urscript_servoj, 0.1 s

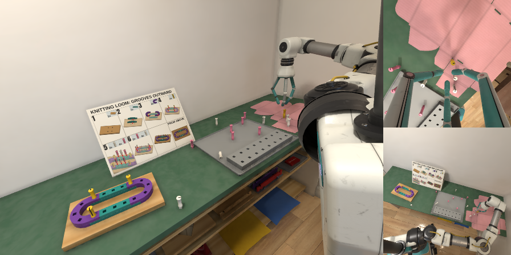R joints 88 118 -70 76 -86 100 -21, 213 -764 905, 0 1 -100, -94 34 1, 27, tips 0 -20 199, 17 10 199, -17 10 199. Torso joints 205. Base. Camera 159 288 1271, 48 -76 -44, -87 -49 -11
servoj([1.5278, 2.0667, -1.2157, 1.3208, -1.4968, 1.7438, -0.3696])
rq_move(216)
set_thumb([0.000, -0.020, 0.199])
set_index([0.017, 0.010, 0.199])
set_middle([-0.017, 0.010, 0.199])
set_torso([0.205])
set_base([0.000, 0.000, 0.0000])

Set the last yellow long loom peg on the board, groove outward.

servoj([1.5380, 2.0680, -1.2908, 1.2565, -1.4965, 1.6752, -0.4429])
set_index([0.018, 0.010, 0.199])
set_base([0.000, 0.000, 0.0001])
